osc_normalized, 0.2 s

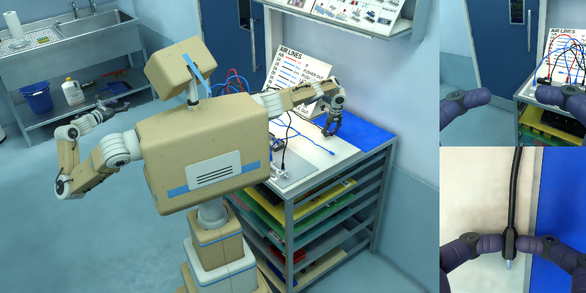R 264 -732 10, 14 3 -99, 20 -98 0, 9, tips 0 -16 128, 0 10 128. L 479 196 377, 64 -77 -9, -77 -64 0, 40, tips 0 29 130, 0 -28 131. Base. Camera -1088 267 1157, 78 -24 -58, -36 -93 -10

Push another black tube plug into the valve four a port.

[0.000, 0.002, -0.003, 0.000, 0.000, 0.000, 1.00, 0.000, 0.000, 0.000, 0.000, 0.000, 0.000, -0.001, 0.003, 0.000, 0.000, 0.000, 0.000, 0.37, 0.000, 0.000, 0.000, 0.000, 0.000, 0.000, 0.000, 0.000, 0.000]
